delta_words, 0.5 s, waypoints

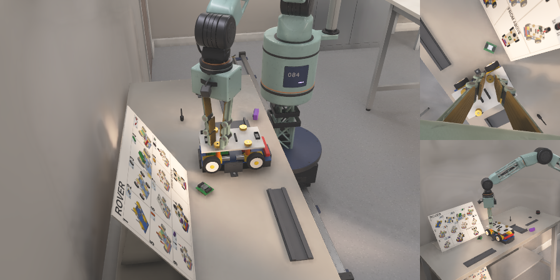R 6 672 949, 0 100 0, -85 0 52, 29. Base. Camera 798, -2 58 81, 100 3 0

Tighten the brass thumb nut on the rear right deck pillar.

R right 1 near 1 ccw 47
